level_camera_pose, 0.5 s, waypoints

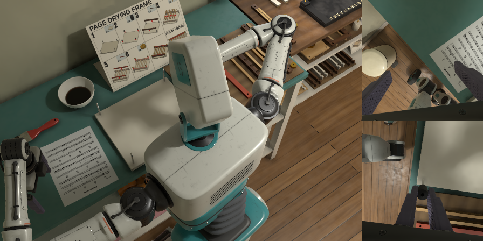R 52 1300 903, 1 100 0, -56 0 83, 20. L -458 1224 542, 0 100 0, -2 0 100, 128. Base. Camera 1438, -1 84 55, 100 2 0
R513825476501600500444500583020 L386806386500600500498500600128 B500500500

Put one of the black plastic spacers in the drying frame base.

R513832476501600500444500583010 L385806386
